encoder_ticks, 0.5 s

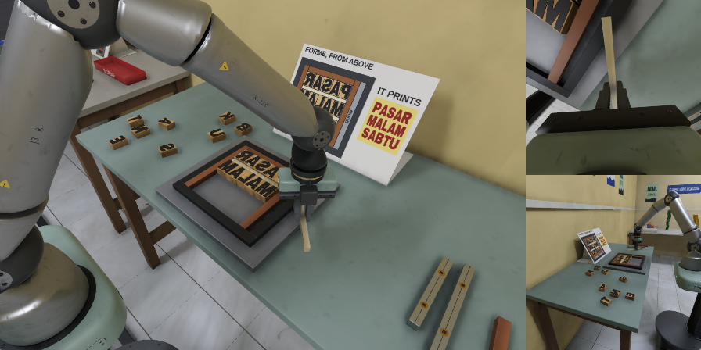R joints 21 31 -7 103 4 47 -73, 499 -230 80, 0 0 -100, 68 -73 0, 11. Torso joints 484. Base. Camera 112 -468 587, 56 51 -66, 67 -74 -1
2290,2397,1971,3217,2099,2581,1213,11,484,0,0,2048

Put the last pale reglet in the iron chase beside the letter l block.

2208,2329,2072,3327,2034,2536,1094,0,484,0,0,2048
